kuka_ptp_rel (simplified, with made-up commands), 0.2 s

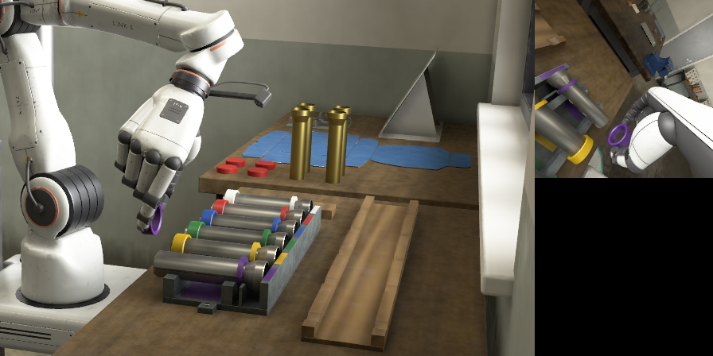R joints 12 -25 124 -68 109 37, 291 -164 116, -31 12 -94, 1 -99 -13, 30, tips 21 32 177, 21 102 178, 9 64 89, -14 61 80, -31 60 72. Torso joints 342. Camera 750 -1450 495, -20 95 -23, 97 22 5

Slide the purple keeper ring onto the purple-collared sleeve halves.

PTP_REL {A1 2.83, A2 0.64, A3 3.12, A4 2.52, A5 -6.45, A6 2.89}
GRIP(14.7)
